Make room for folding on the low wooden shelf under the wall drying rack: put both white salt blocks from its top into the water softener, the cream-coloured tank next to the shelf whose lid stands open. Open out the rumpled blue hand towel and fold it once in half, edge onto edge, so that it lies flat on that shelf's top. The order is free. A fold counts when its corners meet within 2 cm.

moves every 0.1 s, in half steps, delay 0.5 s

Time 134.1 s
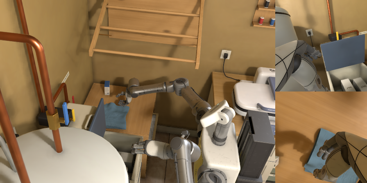C539 R485871689420551533546586478034t514526634i525575635m507576635r489576631e593803649 L521759469474585546595532496104t509510633i525388635m506387635r489387631e557747361

hold
R480498506507500504500
R459500513513502507500
R446500520517504508500
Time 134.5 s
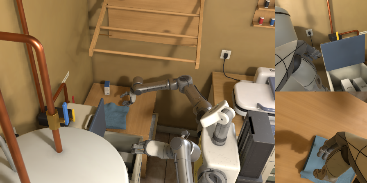C539 R489872689421552531546585474034t514526634i525575635m507576635r489576631e595802650 L521759469474585545595532496104t509510633i525388635m506387635r489387631e557747361

R439500521520504511500
R438500523521504513500
R438498523521504513500
R438500523521504513500
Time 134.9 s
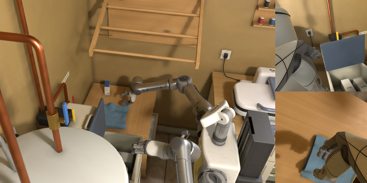C539 R486872690420550532544586476034t514526634i525575635m507576635r489576631e592804649 L521759469474585545595532496104t509510633i525388635m506387635r489387631e557747361

R438502520520504511500
R445508516517504508500
R456516513513504507500
R469520506508502506500
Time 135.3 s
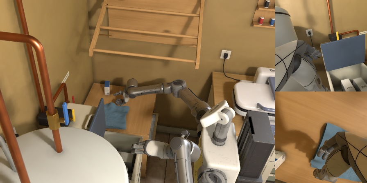C539 R472872696417539540537592487034t514526634i525575635m507576635r489576631e581811645 L521759469474585545595532496104t509510633i525388635m506387635r489387631e557747361

R479522501
R487518499
R492516497
R492514497
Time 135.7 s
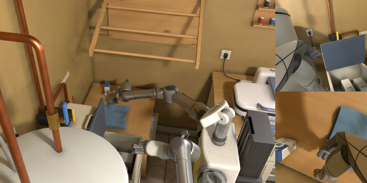C539 R460873700416528547531595498034t514526634i525575635m507576635r489576631e568818637 L521759469474585545595532496104t509510633i525388635m506387635r489387631e557747361

R492512497
R493508496
R492506497
R490504499
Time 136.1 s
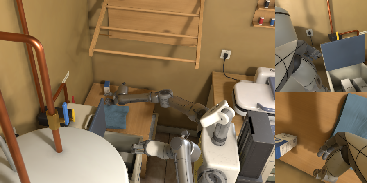C539 R455878701416526548529596500034t514526634i525575635m507576635r489576631e562821632 L521759469474585545595532496104t509510633i525388635m506387635r489387631e557747361

R492500497
R496498496
hold
hold
